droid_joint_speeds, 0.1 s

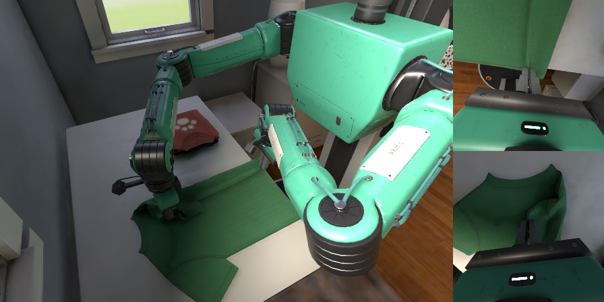R joints 81 13 -90 76 82 -86 63, 645 0 32, 0 0 -100, 0 -100 0, 5. L joints 83 16 -104 132 70 -74 119, 306 -28 26, -1 -16 -99, 0 -99 16, 4. Torso joints 535. Base. Camera 711 434 628, -37 -64 -67, -87 50 0

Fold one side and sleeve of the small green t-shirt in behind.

[0.00, 0.00, 0.00, 0.00, 0.00, 0.00, 0.00, 0.84, 0.00, 0.00, 0.00, 0.00, 0.00, 0.00, 0.00, 0.86, 0.000, 0.000, 0.000, 0.00]
